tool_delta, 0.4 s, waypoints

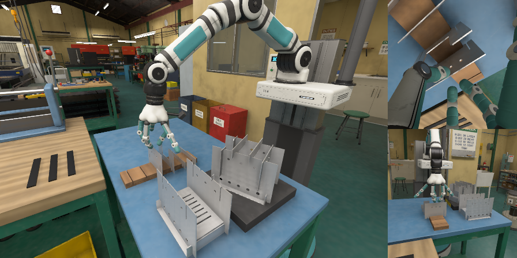R -148 302 602, -9 99 -6, -82 -11 -56, 24, tips 0 -20 146, 113 -37 129, 12 16 147, -12 16 147, -113 -37 129. Base. Camera 427, 0 38 93, 100 0 0

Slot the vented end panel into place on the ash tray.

R501498537500500500487t500506501i500500500m496493500r504493500l500500500 B500500500
